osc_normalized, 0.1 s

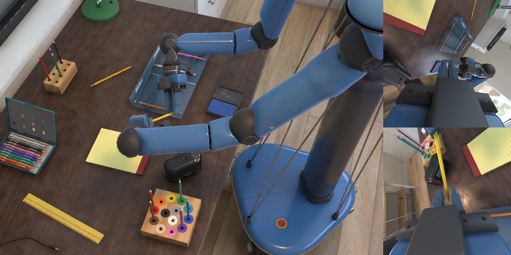R 489 -82 140, 11 75 -66, 72 -51 -47, 21. L 579 -6 196, -24 -73 -64, 1 -66 75, 6. Base. Camera 564 850 1357, -8 -57 -82, -98 18 -2

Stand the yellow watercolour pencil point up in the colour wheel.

[0.000, 0.000, 0.000, 0.000, 0.000, 0.000, 0.58, 0.000, 0.000, 0.000, 0.000, 0.000, 0.000, 1.00, 0.000, 0.000, 0.000]
